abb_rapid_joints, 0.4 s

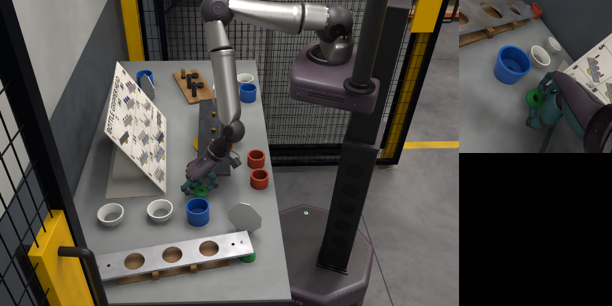R joints -24 83 34 102 28 -45 -51, 342 389 17, 0 0 -100, 74 67 0, 27, tips 16 19 107, 16 76 108, 6 45 65, -10 42 57, -22 41 52. Torso joints 857. Base. Camera -118 1324 1033, 28 -72 -63, -93 -36 0
MoveAbsJ [-24.1,82.6,33.7,101.9,27.7,-44.8,-50.9], vmax, fine, tool0;
g_MoveTo 26.7;
Set_thumb [15.8,18.5,106.7];
Set_index [16.2,75.6,107.5];
Set_middle [6.3,44.8,64.5];
Set_ring [-9.8,42.0,57.3];
Set_little [-21.7,41.3,52.0];
Set_torso [857.0];
Set_base [0.0,0.0,0.0];

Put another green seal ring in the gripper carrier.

MoveAbsJ [-24.0,80.0,34.1,103.6,29.5,-44.3,-51.3], vmax, fine, tool0;
g_MoveTo 11.6;
Set_thumb [16.1,22.8,105.7];
Set_index [16.5,71.3,106.6];
Set_middle [6.3,44.9,64.5];
Set_ring [-9.9,42.1,57.1];
Set_little [-21.2,40.6,52.6];
